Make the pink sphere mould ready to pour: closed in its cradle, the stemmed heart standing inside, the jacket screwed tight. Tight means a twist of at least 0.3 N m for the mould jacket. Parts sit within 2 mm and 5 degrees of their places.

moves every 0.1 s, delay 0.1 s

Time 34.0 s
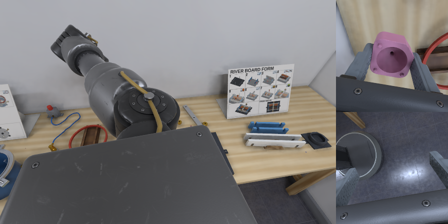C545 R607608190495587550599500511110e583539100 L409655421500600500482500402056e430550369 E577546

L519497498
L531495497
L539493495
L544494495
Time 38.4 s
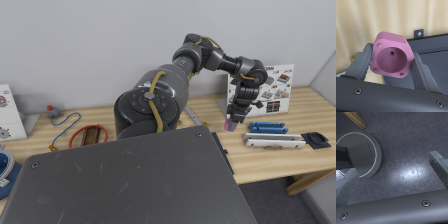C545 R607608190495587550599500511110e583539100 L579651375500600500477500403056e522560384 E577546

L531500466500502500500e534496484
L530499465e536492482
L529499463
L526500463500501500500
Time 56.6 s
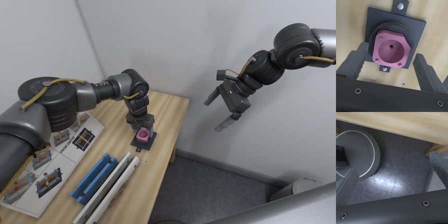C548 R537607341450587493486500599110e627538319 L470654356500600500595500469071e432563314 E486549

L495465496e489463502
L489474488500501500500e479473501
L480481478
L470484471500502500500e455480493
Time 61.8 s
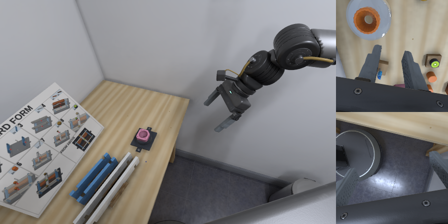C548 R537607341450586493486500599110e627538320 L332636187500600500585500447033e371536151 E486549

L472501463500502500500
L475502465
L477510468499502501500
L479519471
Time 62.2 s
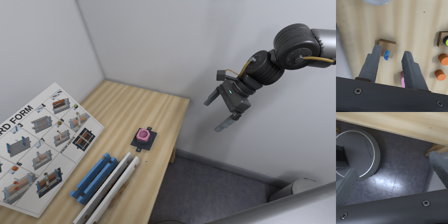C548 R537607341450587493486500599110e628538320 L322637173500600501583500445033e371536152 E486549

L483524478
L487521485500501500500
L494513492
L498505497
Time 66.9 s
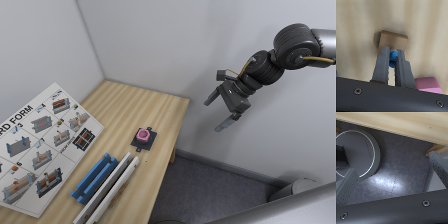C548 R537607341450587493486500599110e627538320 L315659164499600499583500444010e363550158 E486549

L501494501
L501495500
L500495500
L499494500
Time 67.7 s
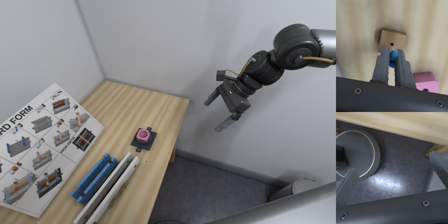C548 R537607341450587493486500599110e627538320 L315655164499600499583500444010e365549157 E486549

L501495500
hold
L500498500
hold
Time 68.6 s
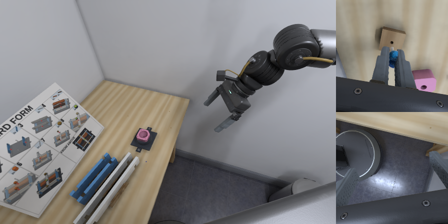C548 R537607341450587493486500599110e628538320 L316651165500600499583500444010e366547156 E486549

L518469513501500499500
L521476519
L523486524501499499500
L525493529
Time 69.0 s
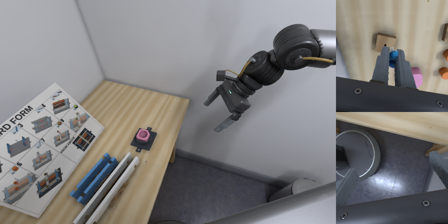C548 R537607341450587493486500599110e627538320 L322641170500600500583500444010e370539152 E486549

L528494533500498499500
L529496537
L529497540500498500500e499503501
L529498542e497506502
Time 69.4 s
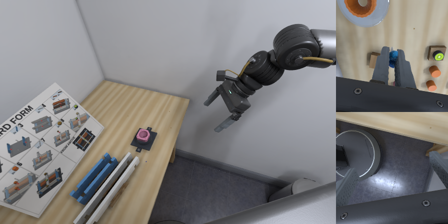C548 R537607341450587493486500599110e627538320 L332639183500600500584500446010e373537150 E486549

L528498541
L527498541501499499500
L526500540500498499500
L524500540500498499500
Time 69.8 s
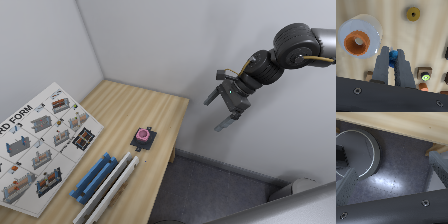C548 R537607341450587493486500599110e627538320 L343638198500600501585500448010e370539152 E486549

L522500541
L519500542500498500500e477508524
L517502542e475511529
L514502543500498500500e474512533
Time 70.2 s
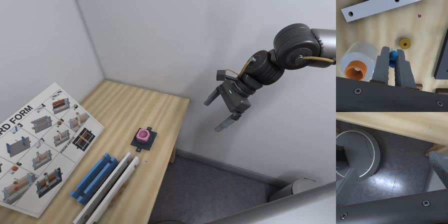C548 R537607341450587493486500599110e627538320 L351638214500600500587500450010e363541160 E486549

L514502543
L516501543500499499500
L519502542501499499500
L521500541501498500500
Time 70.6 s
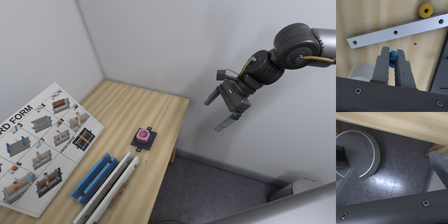C548 R537607341450587493486500599110e628538320 L357639230500600500587500451010e353544173 E486549

L522498540
L523498539500498500500
L525499538
L526500537
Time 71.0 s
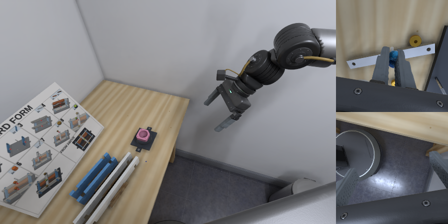C548 R537607341450587493486500599110e627538320 L365639245500600501589500453010e345549190 E486549

L526500537500499500500
L528500536
L529499536500498500500
L530500536e499507562
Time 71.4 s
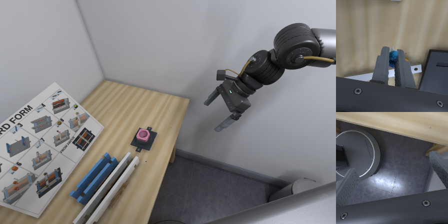C548 R537607341450587493486500599110e627538320 L375639259500600501589500455010e341554210 E486549

L530500536e502498563
L530500536500499500500e506493564
L530500536e509489562
L530500534500498499500e514488560
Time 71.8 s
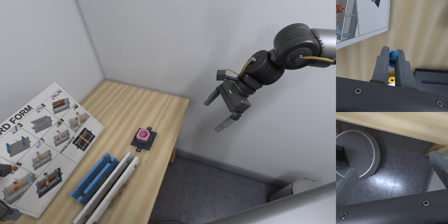C548 R537607341450587493486500599110e627538320 L387639273500600501590500456010e341554234 E486549

L529500534e516484558
Re499499500 L529500533500499500500e520481556
L529499534500499500500e523479554
L530498533500498500500e527484551
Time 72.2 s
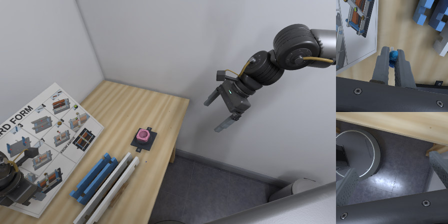C548 R537607341451587493486500599110e627538320 L398639286500600500591500458010e347549256 E486549

L532496533
L534497532
L534498532501499500500
L534500531501498500500
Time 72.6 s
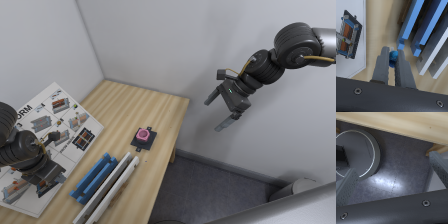C548 R537607341450587493486500599110e627538320 L410637298500600500591500459010e357544275 E486549

L534500531
L534500529500498499500
L535500528e535499531
L535500529500498500500e535498530
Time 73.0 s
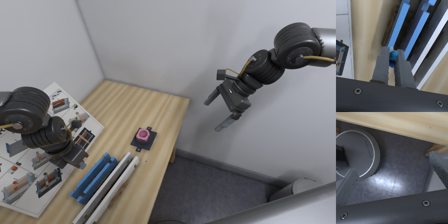C548 R537607341450587493486500599110e627538319 L422638310500600500592500462010e369544288 E486549

L534500530e535497528
L534499529500498500500
L534499529
L534499530
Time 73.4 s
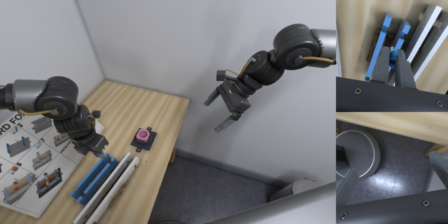C548 R537607341450587493486500599110e627538320 L436638321500600500593500464010e383544299 E486549

L532501532501499500500
L532501535501498500500
L533501537
L534501537501498500500
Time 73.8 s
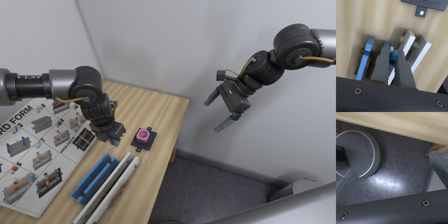C548 R537607341450587493486500599110e627538320 L448638334500600500594500466010e397546307 E486549

L533501535e543500514
L532503534501498500500
L531505532
L528511528
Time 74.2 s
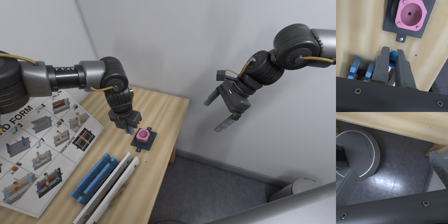C548 R537607341450587493486500599110e627538320 L461639347500600500595500468010e413546313 E486549

L523515523
L516519516
L510521509
L504515504
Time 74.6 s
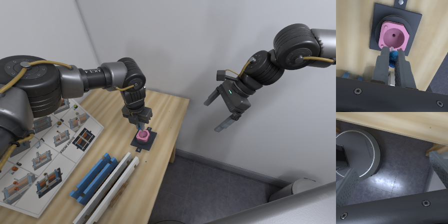C548 R537607341450587493486500599110e627538319 L469645355500600500595500468010e428551315 E486549

hold
hold
L500500499500499500500
L500500500
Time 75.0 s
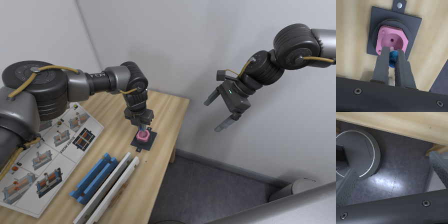C548 R537607341450587493486500599110e627538320 L470648356500600501595500468010e431554315 E486549

hold
hold
L499501499
L499503499
L499506500
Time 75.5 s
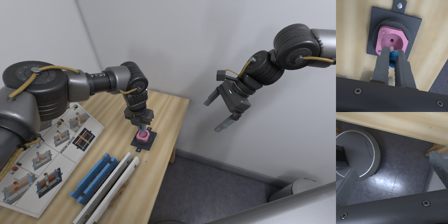C548 R537607341450587493486500599110e627538320 L469648356500600501595500469010e431554315 E486549

L499508500
L499509500
L499508500
L500508501
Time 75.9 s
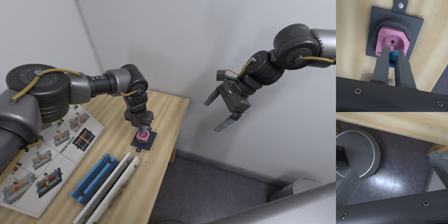C548 R537607341450587493486500599110e627538320 L469651356500600501595500469010e431556315 E486549

L500508500
L500508500
L500507500
L500507500
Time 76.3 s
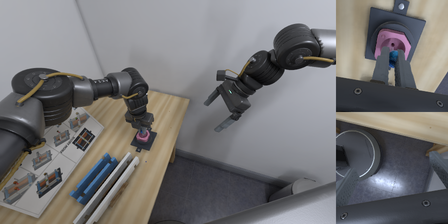C548 R537607341450587493486500599110e627538320 L469654356500600501595500469010e432559315 E486549

L500505500
L500503500
hold
hold
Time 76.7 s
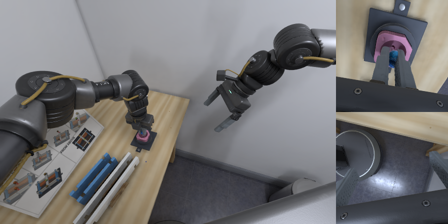C548 R537607341450587493486500599110e627538320 L469656356500600501595500469010e432560315 E486549

hold
L500500499
L500501498
L501502498
L501502498
hold
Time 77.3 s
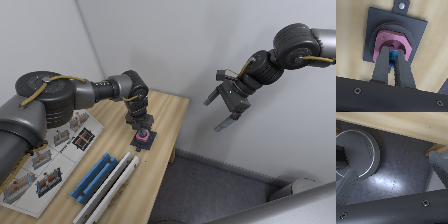C548 R537607341450587493486500599110e627538320 L469657355500600501595500469010e432561315 E486549

L500501499
hold
hold
hold
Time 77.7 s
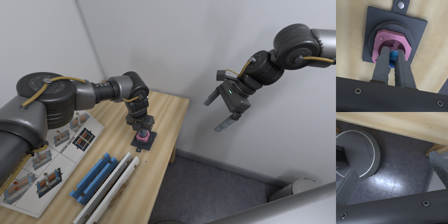C548 R537607341450587493486500599110e627538320 L470657355500600501595500469010e432561315 E486549

hold
L499500501
hold
L500501500
hold
L501501500
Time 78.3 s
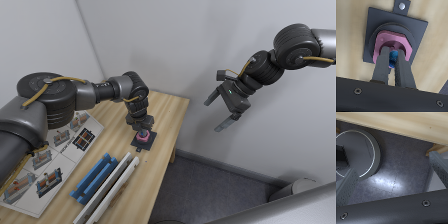C548 R537607341450587493486500599110e627538320 L469657355500600501595500469010e432561314 E486549

L500501500
hold
L499501500
hold
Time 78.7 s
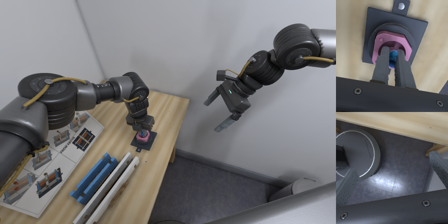C548 R537607341450587493486500599110e627538320 L469658355500600501595500469010e432561314 E486549

L500501500
L500501499
L500501499
L500501499
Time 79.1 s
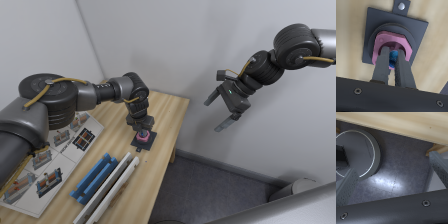C548 R537607341450587493486500599110e627538320 L469658355500600501595500469010e433562314 E486549

hold
hold
L500501499
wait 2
L500501500
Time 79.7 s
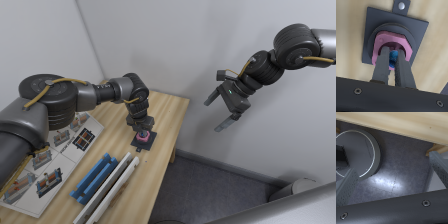C548 R537607341450587493486500599110e627538320 L469659355500600501595500469010e432562314 E486549

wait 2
L500500500
hold
L500501500
L500502500
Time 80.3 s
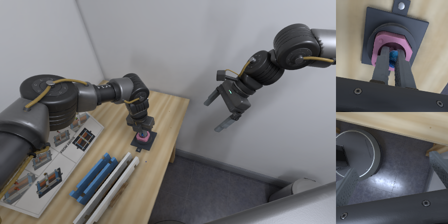C548 R537607341450587493486500599110e627538320 L470659355500600501595500469010e433562314 E486549

L499502500
hold
L499501500
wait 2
L500502500
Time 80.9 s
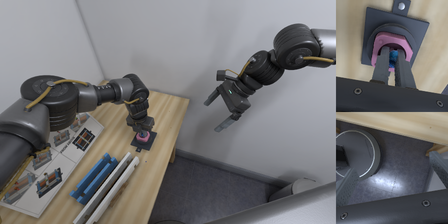C548 R537607341450587493486500599110e627538320 L469659355500600501595500469010e433563314 E486549

L500503500
hold
L500500500
hold
hold
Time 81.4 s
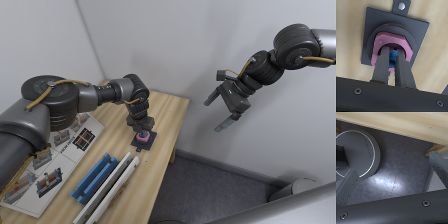C548 R537607341450587493486500599110e627538320 L470659355500600501595500469010e433563314 E486549

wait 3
L500500500500500500515
L500500500500500500503
hold
L499499500
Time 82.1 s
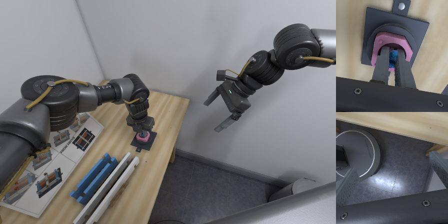C548 R537607341450587493486500599110e627538320 L470659355500600501595500469012e433563314 E486549

L499498500
L499497500
L500496500
L500495499
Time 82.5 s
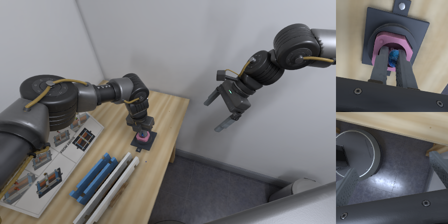C548 R537607341450587493486500599110e627538320 L469659355500600501595500469013e433562314 E486549

L500495499500500500504
L500494500
L500494500
L500492500
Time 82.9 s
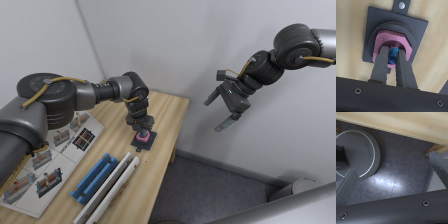C548 R537607341450587493486500599110e627538320 L469657355500600501595500469014e432561315 E486549

L500491500500500500505
L500490501
L500490500500500500511
L500490500
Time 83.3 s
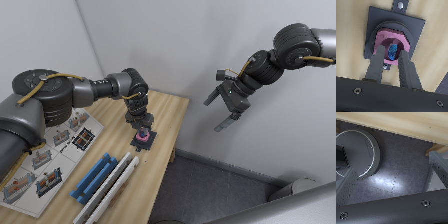C548 R537607341450587493486500599110e627538320 L470654356500600501595500469022e431559315 E486549

L500489500500500500513
L500489500
L500491500
L500494500
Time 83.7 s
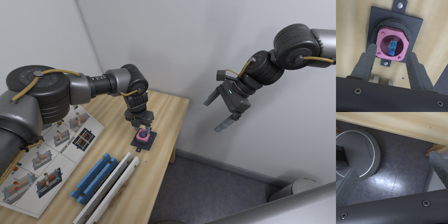C548 R537607341450587493486500599110e627538320 L470650356500600501595500469047e430556315 E486549

hold
hold
hold
L497493495499501500504
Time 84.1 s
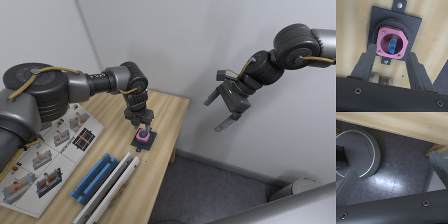C548 R537607341450587493486500599110e627538320 L470648356500600501595500469047e430555315 E486549

L493486490499503500505
L485481482499504499500
L478483475499505499500e462481496
L471486470499504500500e457481494
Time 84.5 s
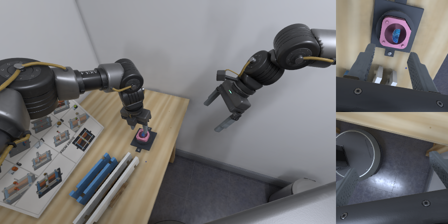C548 R537607341450586493486500599110e627538319 L466643351500600500594500465052e425552315 E486549

L468491468500504500500e456484491
L465494467500504500500
L464496466499504500503
L465498466499504500500
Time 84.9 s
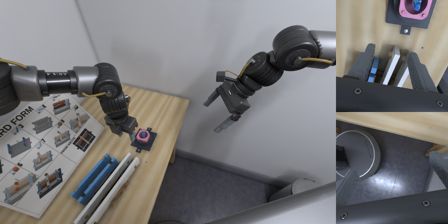C548 R537608341450586493486500599110e627539320 L454641339500600500592500460052e408548311 E486549

L466499467499504500504
L467499468500504500500
L466499468499505500500
L465500470500505500500e465496479
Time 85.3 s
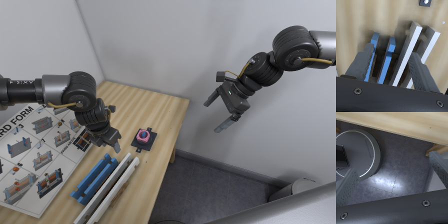C548 R537608341450586493486500599110e627539320 L441640327500600500589500455056e392547305 E486549

L464501470499506500500
L464502470500505500500
L464500469499505500503
L465501469499505500500
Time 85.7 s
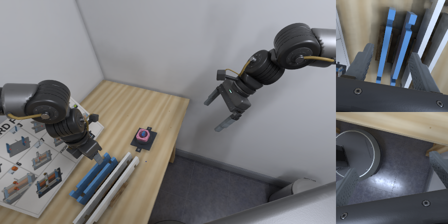C548 R537607341450587493486500599110e627538319 L428639315501600500586500449056e378544296 E486549

L466500469500506500504
L466500469500506500500
L465500469500505500500e469496465
L466500469499505500500e471498464
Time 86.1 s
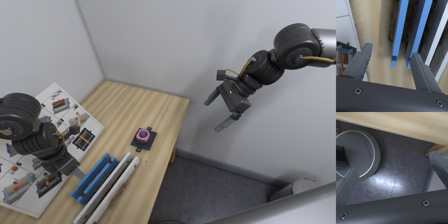C548 R537607341450586493486500599110e627538320 L415639304501600500582499443060e365545284 E486549

L467499469500505500500e473498462
L468499467500506500500
L468499466500506500503
L469499464500505501500
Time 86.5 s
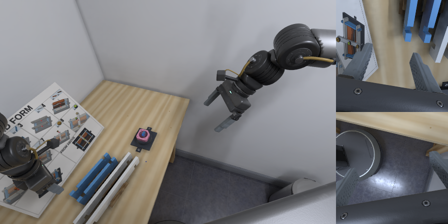C548 R537607341450587493486500599110e627538319 L402639291501600500577499437060e354544270 E486549

L470499465500504501500
L472499466500504500500
L472499467499505500500
L471500466499505500500
